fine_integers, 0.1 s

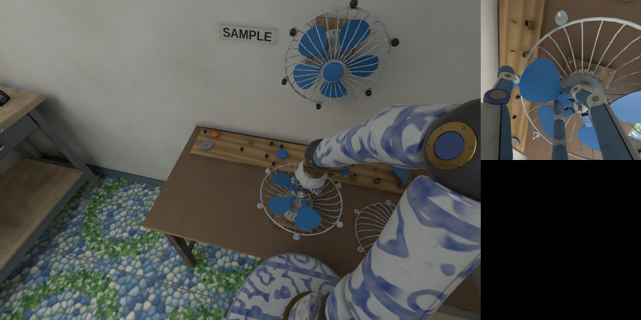R 459 41 915, 31 -8 -95, -90 29 -32, 58, tips 0 -86 146, 12 4 146, -12 3 146. Base. Camera 14 168 1547, 61 14 -78, 23 -97 0
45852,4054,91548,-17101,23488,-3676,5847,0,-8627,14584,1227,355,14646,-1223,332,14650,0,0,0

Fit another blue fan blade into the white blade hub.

45856,4061,91025,-17103,23490,-3676,4387,0,-8573,14567,270,217,14253,-274,209,14262,7,2,-1
